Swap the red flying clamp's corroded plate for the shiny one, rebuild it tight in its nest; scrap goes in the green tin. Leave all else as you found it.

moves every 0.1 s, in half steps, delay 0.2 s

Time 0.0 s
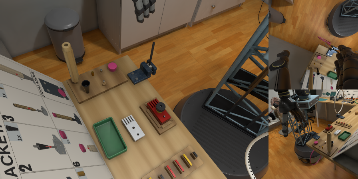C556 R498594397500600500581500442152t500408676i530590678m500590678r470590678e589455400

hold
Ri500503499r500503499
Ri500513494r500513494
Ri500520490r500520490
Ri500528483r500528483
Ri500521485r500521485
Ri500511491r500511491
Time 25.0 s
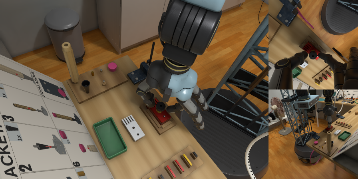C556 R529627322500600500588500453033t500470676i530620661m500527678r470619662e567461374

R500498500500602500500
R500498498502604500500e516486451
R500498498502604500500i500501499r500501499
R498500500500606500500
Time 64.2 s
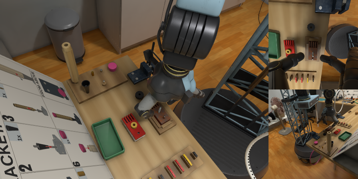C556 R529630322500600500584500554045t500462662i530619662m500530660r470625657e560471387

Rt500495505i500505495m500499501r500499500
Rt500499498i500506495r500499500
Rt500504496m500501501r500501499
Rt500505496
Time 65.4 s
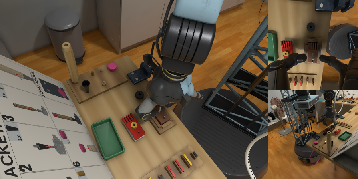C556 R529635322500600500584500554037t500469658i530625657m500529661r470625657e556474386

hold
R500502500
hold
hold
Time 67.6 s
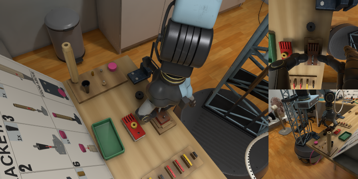C556 R529635322500600500584500554026t500473658i530603672m500522661r470605672e556474386

R502478500i500496502r500498501e514488507
R500474500i500496502r500498501e518486507
R500470500i500498501r500496502e520484509
R500468500e520482509
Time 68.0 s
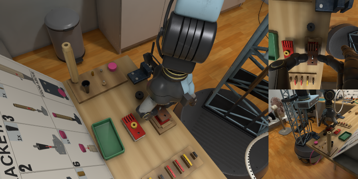C556 R529631322500600501584500554026t500473658i530597675m500522661r470601674e559472388

R500470500i500499500
R500474500
R500480498
R500490500i500499500r500498500
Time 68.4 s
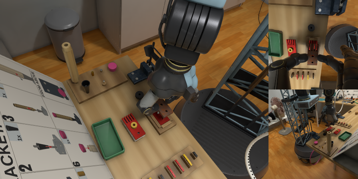C556 R529625322500600500584500554026t500473658i530596676m500522661r470598675e562469389

hold
Rr500498501
hold
hold
hold
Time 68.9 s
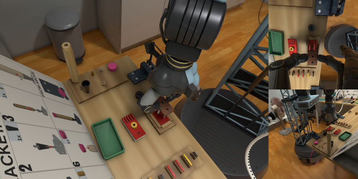C556 R529623322500600500584500554026t500473658i530594676m500522661r470595676e564467389

hold
Ri500506497m500490495r500506497
hold
Ri500506497r500506497
Ri500506497r500506497
Ri500506497r500506497
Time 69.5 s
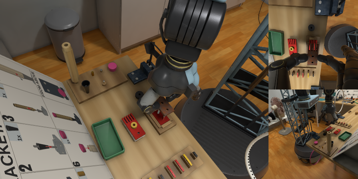C556 R529623322500600500584500554026t500473658i530600673m500522661r470600674e564467389

Ri500506497r500506496
Ri500506496r500506496
Ri500506496r500506496
hold
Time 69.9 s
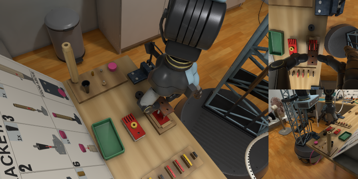C556 R529623322500600500584500554026t500473658i530607670m500522661r470607670e564467389

hold
R488498492
R473498485
R451500472498502502500
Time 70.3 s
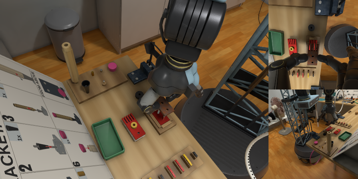C556 R528623321500600500584500554026t500473658i530611667m500522661r470611667e564468389

R434502461496506504500
R422500453496508508500
R414500451496510508500
R414502449496510508500e461534476
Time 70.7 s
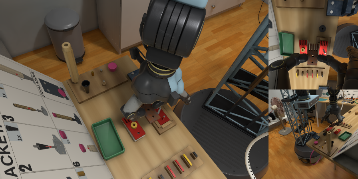C556 R515623314497600499586503550026t500473658i530611667m500522661r470611667e557473386

R420508453496508508500
R434514461496506508500
R451518470496504506500
R467518481498504504500
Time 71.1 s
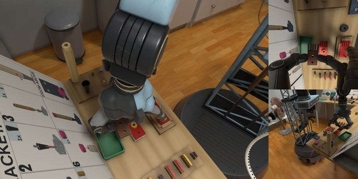C556 R499625305493600497589508545026t500473658i530611667m500522661r470611667e550479382

R480514489
hold
hold
hold
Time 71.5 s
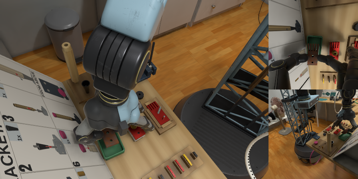C556 R492628301491600496590510543026t500473658i530611667m500522661r470611667e545484378

hold
R500500500
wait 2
R502508502
R506518504498500502500
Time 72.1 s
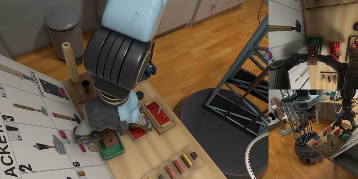C556 R492628301491599496590510543026t500473658i530611667m500522661r470611667e545484378

R506526504
R506526504500502502500
R504524504500502502500
R502516502
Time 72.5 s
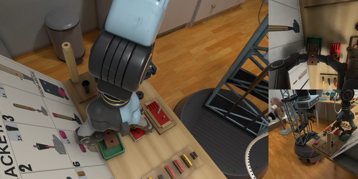C556 R493632301490599495590511543026t500473658i530611667m500522661r470611667e544485377

R500508502
hold
hold
hold
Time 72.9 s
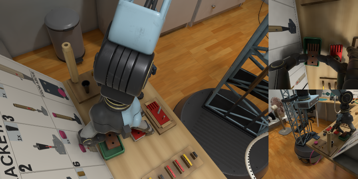C556 R494636302489599495590512542026t500473658i530611667m500522661r470611667e543486376

Rt500503499i500503498m500495498r500503498
Rt500499500i500499500m500499500r500499500
Ri500499500m500501500r500499500
Ri500499501r500499501
R500500500t500498500i500503499m500504500r500503498
Rt500495500i500507496m500507500r500508495
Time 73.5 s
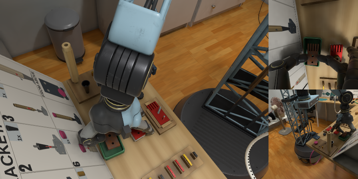C556 R494636302489599495590512542026t500472658i530610667m500522661r470611667e543486376

Rt500497500i500510493r500510493
Ri500509493m500503499r500509493
Ri500506495
Ri500503497r500503497
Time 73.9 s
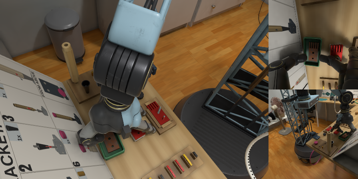C556 R494636302489599495590512542036t500469658i530620662m500528661r470620661e543486376

Ri500502498r500502498
Rr500502498
R500490500r500504496
R500476500
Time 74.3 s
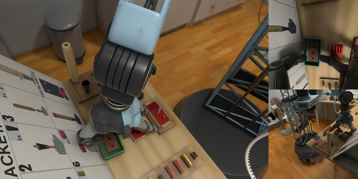C556 R494636302489599495590512542036t500469658i530624658m500528660r470622660e543486376

R510462506502496498500
R527450513504490492500r500504496e521482533
R539452518506486488500e520486539
R547470524507482486500r500503497
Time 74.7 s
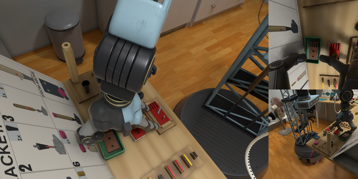C556 R495630303490599496589511544036t500469658i530624657m500528660r470622660e547482379

R543488520508486488500
R531494515504492492500
R520496507
hold
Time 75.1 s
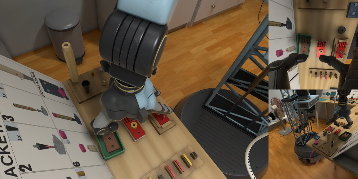C556 R503624307498600500585502553036t500469658i530624657m500528660r470621660e549480383

R502500500r500503497
hold
hold
Rt500498503i500499501m500503503r500502498
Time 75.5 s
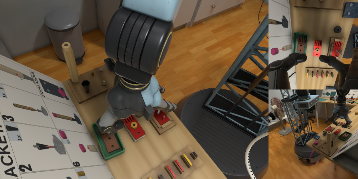C556 R506623308500600500584500554036t500469658i530624657m500528660r470620661e550479384

Rt500487512i500491507m500516513r500496503
Rt500466520i500479515m500538519r500484510
R500500500t500447516i500472518m500547515r500476514
Rt500454507i500475514m500540506r500481510
Rr500491504
